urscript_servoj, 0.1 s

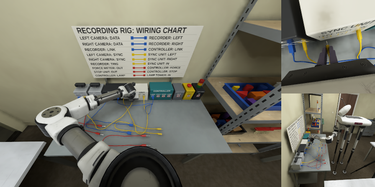R joints -65 90 104 114 -63 -63 -58, 770 72 65, 42 1 -91, 2 -100 0, 10. Torso joints 677. Base. Head 0 46. Camera 251 0 670, 70 0 -72, 0 -100 0
servoj([-1.1388, 1.5727, 1.8104, 1.9885, -1.1035, -1.0979, -1.0103])
rq_move(232)
set_torso([0.677])
set_base([0.000, 0.000, 0.0000])
set_head([0.0001, 0.7977])

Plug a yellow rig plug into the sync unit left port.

servoj([-1.1171, 1.5700, 1.8046, 1.9636, -1.1171, -1.1041, -1.0015])
rq_move(255)
set_base([0.000, 0.000, -0.0003])
set_head([0.0020, 0.7980])
